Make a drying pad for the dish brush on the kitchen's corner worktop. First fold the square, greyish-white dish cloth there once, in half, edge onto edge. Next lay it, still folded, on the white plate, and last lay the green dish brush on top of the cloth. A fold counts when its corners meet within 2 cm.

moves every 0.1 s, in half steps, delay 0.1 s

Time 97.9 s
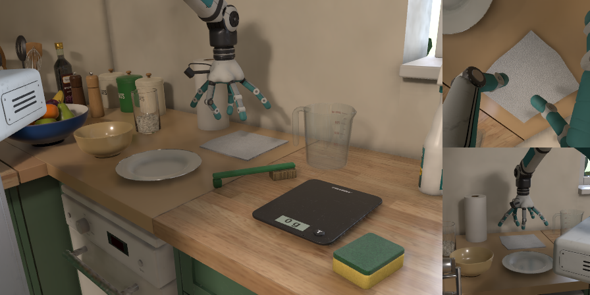C518 R501565535500600500578500562102t500469647i611464630m518525647r432594630l389464630e447454462

R531542512502514499500
R543554519502518499500
R544564517502518499500
R536562513502516496500
R523552508500510497500
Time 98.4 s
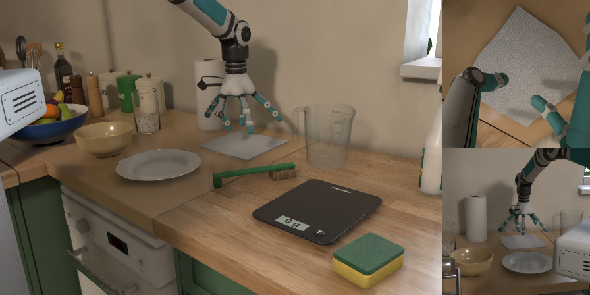C518 R511579539500600501586499551103t500469647i612463629m518524647r431595629l388464630e452477466

R510540503502504499500
R502530499502502499500
R499522498
R497512500
hold
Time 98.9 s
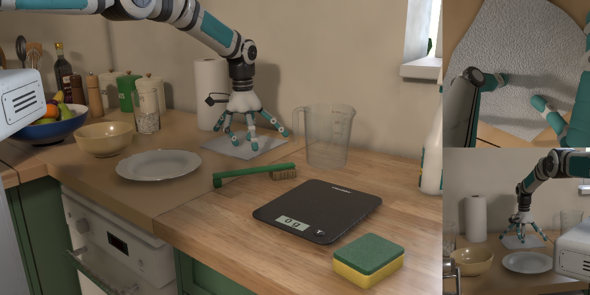C518 R513588540501600501588498547103t500470646i612463629m517524647r431595629l388464630e453487466

hold
hold
Rt500512502m495493501
R498502497
Rt500512502m495493501
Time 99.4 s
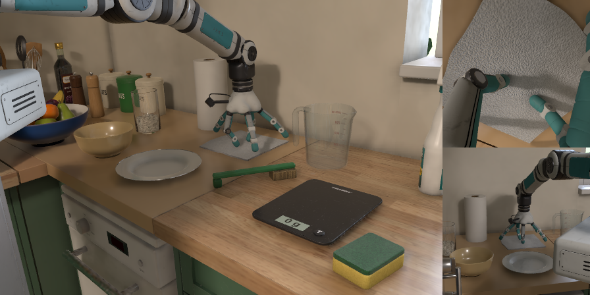C518 R513588541501600501588498547094t500478648i612463629m514521648r431595629l388464630e453487466

Rt500517497m495493500
Rt500515496m495493500
Rm494492499
R497504495m494491497
Rm493491496
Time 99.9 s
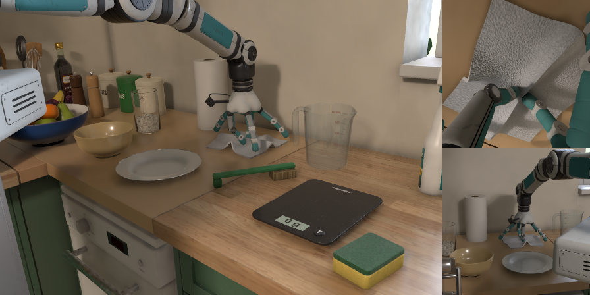C518 R513588541502600502588498547077t500493646i612463629m508512648r431595629l388464630e453487466

hold
hold
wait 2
R497488495
R495470493
R497448495
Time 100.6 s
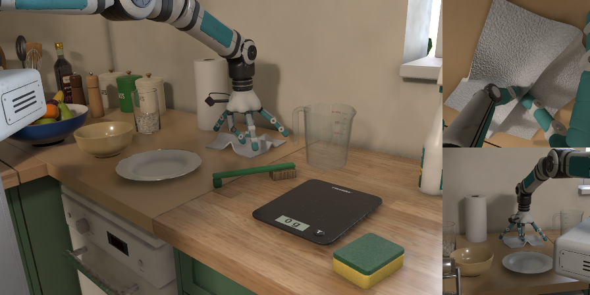C518 R513586540501600501588498547076t500493646i612463629m507510648r431595629l388464630e453483466

R497434495
R498428497
R496432498
R496444498
R498458497
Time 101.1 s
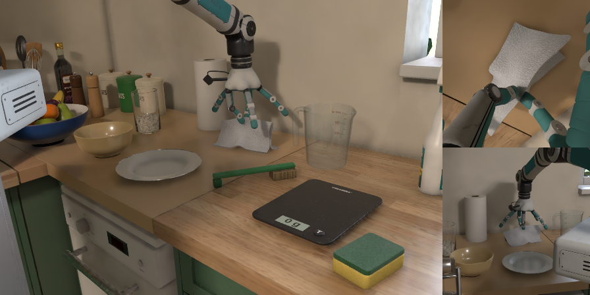C518 R513569540502600501588498547076t500493646i612463629m507510648r431595629l388464630e452470465

R498476497
hold
hold
hold
hold
